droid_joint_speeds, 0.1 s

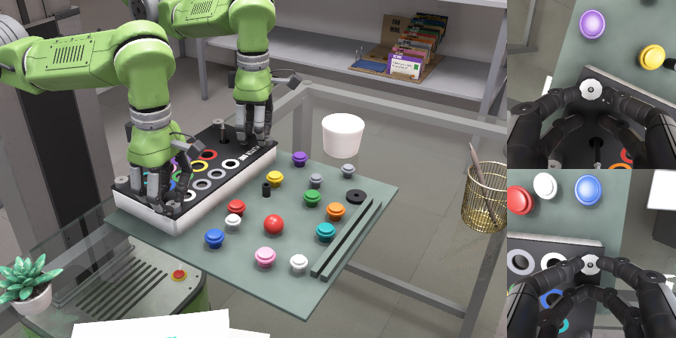R joints -8 -41 95 49 47 -129 141, 426 -147 66, -1 0 -100, 7 -100 0, 10, tips 18 -14 146, 18 12 145, -18 1 143, -18 -6 146. L joints -13 -34 87 52 131 133 -106, 436 113 67, 0 0 -100, 35 -94 0, 20, tips 19 18 147, 18 -19 146, -18 -17 146, -18 17 146. Torso joints 647. Base. Camera 912 -600 551, -47 69 -55, 84 55 -2

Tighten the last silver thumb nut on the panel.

[0.00, -0.07, -0.01, 0.09, -0.06, 0.06, 0.01, 1.00, 0.000, -0.151, 0.070, 0.000, 0.199, 0.110, 0.000, 0.237, 0.120, 0.000, -0.224, 0.121, 0.00, -0.01, 0.00, 0.01, 0.00, 0.00, 0.00, 0.85, 0.000, 0.000, 0.000, 0.000, 0.000, 0.000, 0.000, 0.000, 0.000, 0.000, 0.000, 0.000, 0.000, 0.000, 0.000, 0.00]
